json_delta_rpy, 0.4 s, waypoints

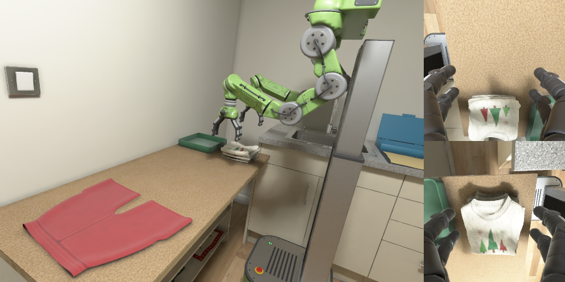R 416 -196 211, 0 0 -100, -100 1 0, 110, tips 18 -63 147, 18 63 147, -18 62 147, -18 -62 147. L 421 170 187, 0 0 -100, 100 -1 0, 110, tips 18 63 147, 18 -62 147, -18 -62 147, -18 62 147. Base. Camera -5 1176 466, 43 -86 -28, -88 -47 10

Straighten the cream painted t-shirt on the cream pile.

{"right": {"position": {"x": 3.6, "y": 2.6, "z": -1.7}, "grip": 0.83, "thumb": {"thumb_x": 0.0, "thumb_y": 3.5, "thumb_z": 0.5}, "index": {"index_x": 0.0, "index_y": -3.0, "index_z": 0.5}, "middle": {"middle_x": 0.0, "middle_y": -3.5, "middle_z": 0.5}, "ring": {"ring_x": 0.0, "ring_y": 3.5, "ring_z": 0.5}}, "left": {"position": {"x": -0.8, "y": -6.7, "z": -1.2}, "grip": 0.83, "thumb": {"thumb_x": 0.0, "thumb_y": -4.1, "thumb_z": 0.5}, "index": {"index_x": 0.0, "index_y": 3.0, "index_z": 0.5}, "middle": {"middle_x": 0.0, "middle_y": 2.5, "middle_z": 0.5}, "ring": {"ring_x": 0.0, "ring_y": -2.5, "ring_z": 0.5}}, "base": {"forward": -0.1, "left": 0.0, "turn_left": 0.0}}
